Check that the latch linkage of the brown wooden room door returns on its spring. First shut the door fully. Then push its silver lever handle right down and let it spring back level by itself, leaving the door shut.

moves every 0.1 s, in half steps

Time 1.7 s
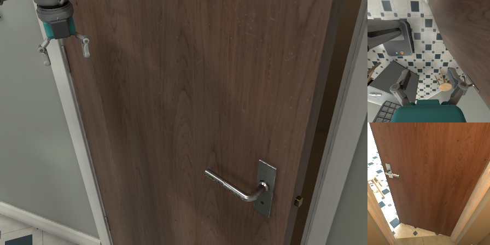C539 R434605436500600500593500536070e416556420

hold
R500502500
R500508500
R500514500e500516500
R500522500e500522500
R500530500e500532500
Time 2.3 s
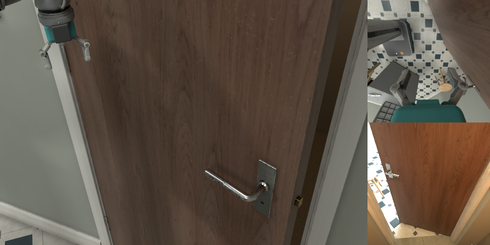C539 R434608436500600500593500536070e416559420

R500538500e500538500
R501546498e500542500
R501552498e500544500
R500558500e500544500
R500556500e500544500
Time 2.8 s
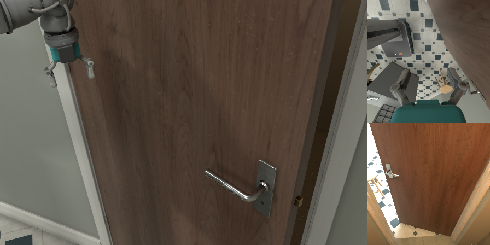C539 R434618436500600500593500536070e416571420

R500558500e500544500
R500556500e500544500
R500558500e500544500
R500556500e500544500
R500556500e500544500
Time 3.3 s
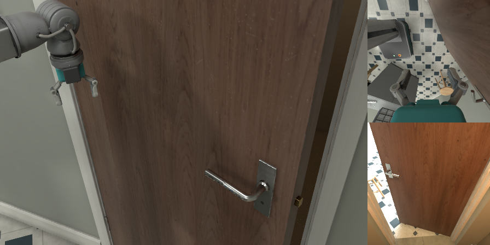C539 R434632436500600500593500536070e416583420

R500556500e500544500
R500556500e500544500
R501558498e500544500
R501558498e500544500
R500558500e500544500
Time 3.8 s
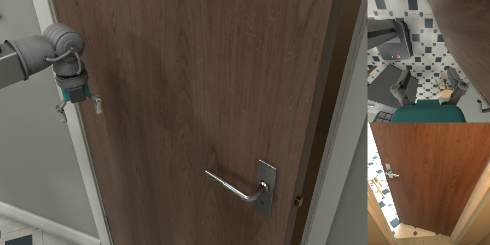C539 R434643436500600500593500536070e416596419

R500558500e500544500
R500556500e500544500
R500558500e500544500
R500558500e500544500
R500558500e500544500
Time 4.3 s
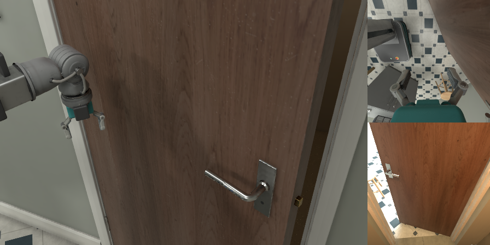C539 R434657436500600500593500536070e416608420

R500556500e500544500
R498556499e500544500
R498556499e500544500
R500556500e500544500
R500556500e500544500
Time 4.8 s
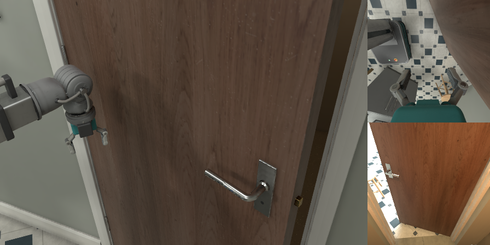C539 R434670436500600500593500536070e416621420

R501556498e500544500
R501556498e500544500
R500554500e500544500
R500550500e500544500
R500544500e500544500
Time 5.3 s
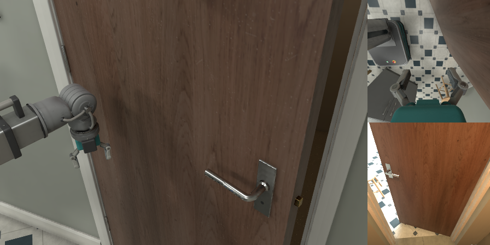C539 R434681436500600500593500536070e416633419

R500534500e500534500
R500520500e500520500
R500508500e500510500
hold
R500500500
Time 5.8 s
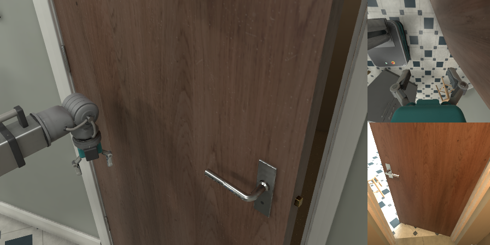C539 R434687436500600500593500536070e416638420

hold
hold
R507500498504502500490
R513500499511506498485
R520500499514508497500
R522498500514508497482
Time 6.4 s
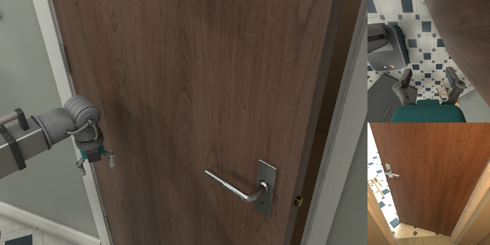C539 R437687436501600507594497533062e417638417

R523498501516508498500
R523496501518508498490
R525494501519510497500
R528492500519510495492
R529490498521510495500
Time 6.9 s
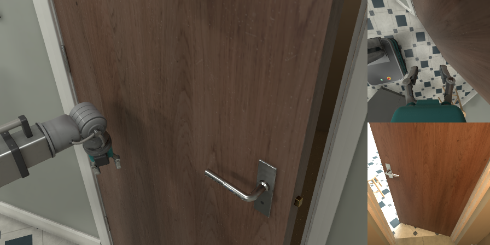C539 R443686436504598521596490525043e421639410

R531488497520510497492
R534486494521512495500
R536486495523512496492
R538484491525512497500
R540482490526512495493
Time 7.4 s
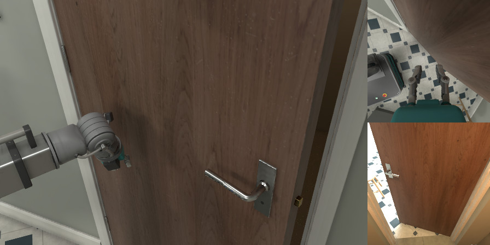C539 R453683435511590542598483510028e427639401

R540478490524514494500
R540476490526514495492
R541474488526512495500
R542474486526512495479
R543470484526514495500
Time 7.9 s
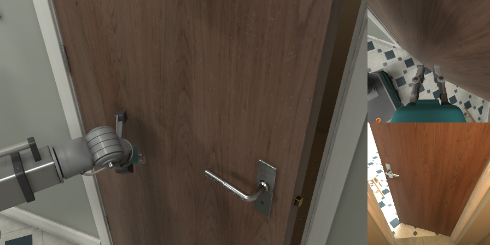C539 R465676432521577560597478493015e432639391

R546468481527514496500
R547468478527514496500
R550466477526514495500
R547464473526514495500
R543464472526514495500
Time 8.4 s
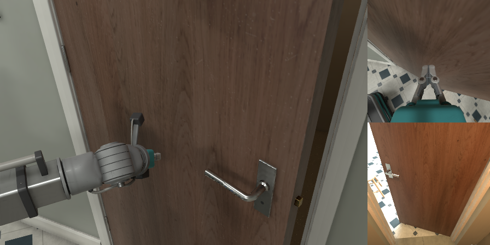C539 R478668426533559574594478475000e438639381

R544462470526514495500
R545462468526514495500
R545462468526512495500
R545462468525512497500
R545464466525514497500
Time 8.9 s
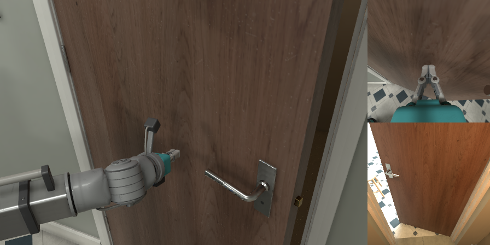C539 R490658417545539581590483459000e444639371

R542464465523512496500
R540464464524512494500
R541464462521512495500
R538466463521512495500
R536468463520510497500
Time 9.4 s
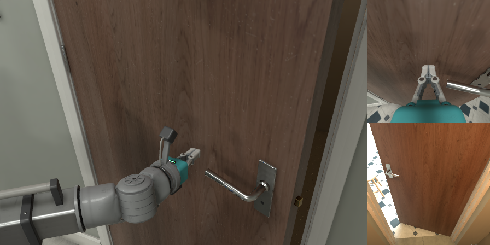C539 R501648407555520581584490446000e450639363

R534470464519510497500
R533472466519510497500
R529474469517508496500
R527476470514508497500
R524478473514508497500
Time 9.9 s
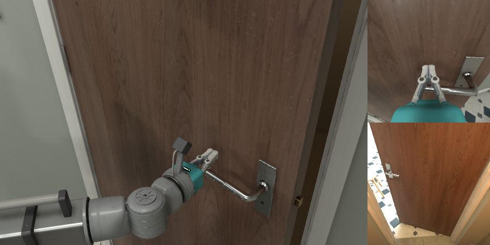C539 R510641398562505578579497438000e455639356

R519480479511506498500
R511488487507504498500
hold
R500498500
hold
R502500501
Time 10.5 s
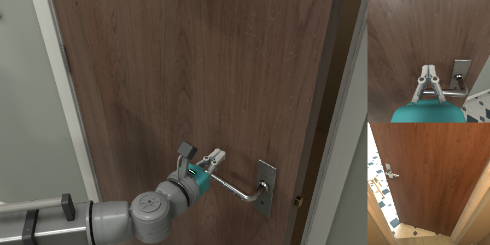C539 R513639395564500577577500436000e457639354

R504500506
R509500514500498500500
R512500518500496500500
R516500519
R516498519500496500500
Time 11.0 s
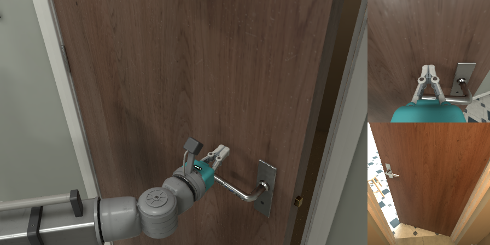C539 R515639399563500578578500437000e460639357

R514498518
R511500515500498500500
R509500514500498500500
R512498513500496500500
R514498514
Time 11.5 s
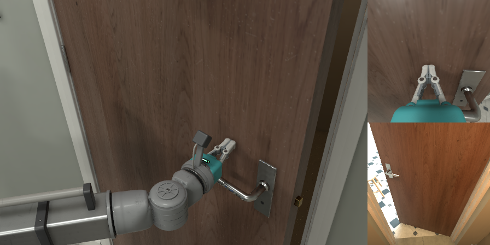C539 R519639403560500580580500440000e465639360

R516500513500498500500
R519500516500498500500
R521500519500496500500
R520500521500496500500
R521500523500496500500
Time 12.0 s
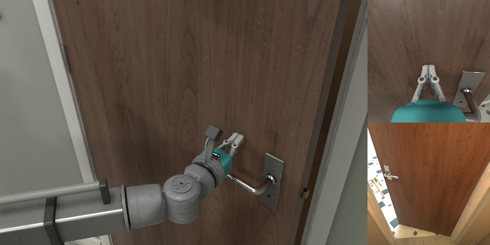C539 R523639407558500581581500442000e471639363

R521500523500496500500
R521500523500496500500
R521500523500496500500
R519500523500496500500
R519500523500496500500
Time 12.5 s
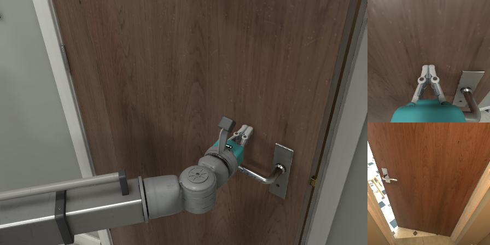C539 R529639414555500583583500445000e478639368

R519498523500496500500
R519498523500496500500
R519500523500496500500
R519500523500496500500
R519500523500496500500
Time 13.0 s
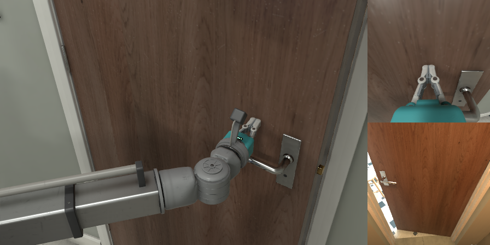C539 R534639420552500585585500448000e485639373

R519500523500496500500
R517500522500496500500
R517500524500496500500
R516500526500496500500
R516500526500496500500
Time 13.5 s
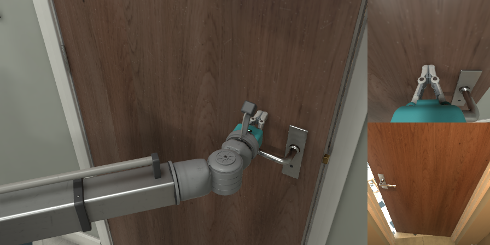C539 R539639427549500587587500451000e491639378

R516500526500496500500
R517498524500496500500
R516498526500496500500
R516498526500496500500
R512500524500496500500
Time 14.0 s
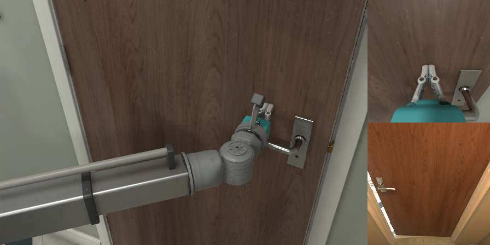C539 R544639434545500589589500455000e498639384

R511500521500496500500
R510500519
R510500519500498500500
R509498516500498500500
R507498516500496500500
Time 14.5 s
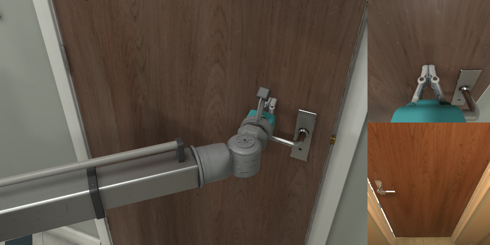C539 R546639439543500590590500457000e502639388

R506500513
R507500509
R505500509
R506498507
hold
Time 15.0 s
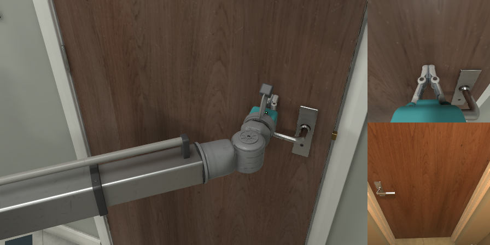C539 R548639442542500591591500458000e504639390

hold
R500500500
hold
hold
R501498503
R502500505
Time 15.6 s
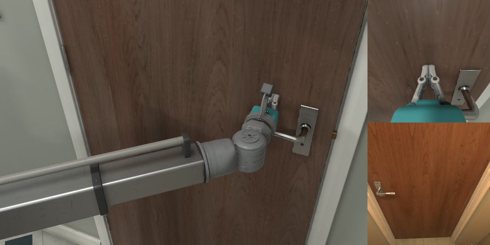C539 R548639443542500591591500458000e504639391

R504500506
R505500509500498500500
R505500509
R505500509
R505498509
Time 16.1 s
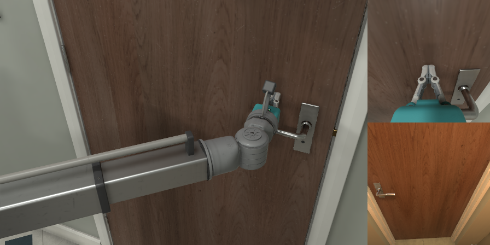C539 R549639444541500591591500459000e506639392

R505500509
R505500510
R506500513
R507500516
R509500516
R510500519
R511500521
hold
R512500524
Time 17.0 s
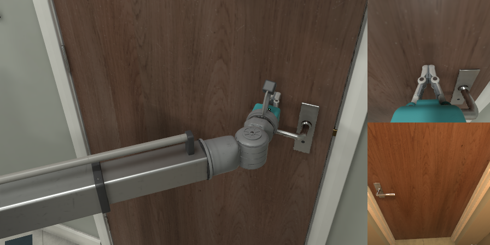C539 R550639445541500591591500459000e506639393

hold
hold
hold
hold
R513500527
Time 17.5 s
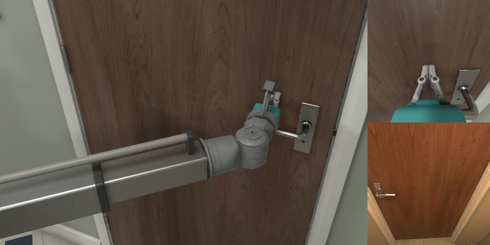C539 R550639445541500591591500459000e506639393

R514500529
R514500531
R514500529
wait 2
R512500529
R514500531
R515500532
R515500534
hold
